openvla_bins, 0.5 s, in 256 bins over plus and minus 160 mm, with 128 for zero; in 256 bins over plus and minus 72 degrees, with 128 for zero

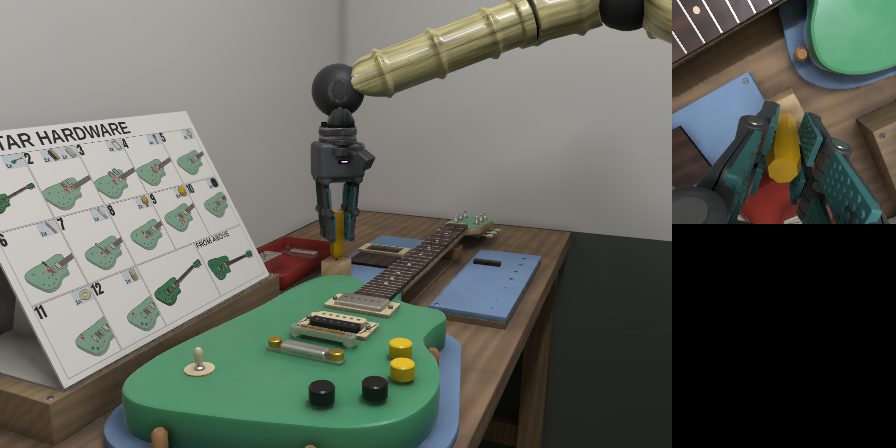R 2 7 1112, -1 97 22, -94 7 -33, 20. Base. Camera 379, 0 -97 -24

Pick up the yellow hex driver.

129 78 107 128 131 129 0 128 128 128
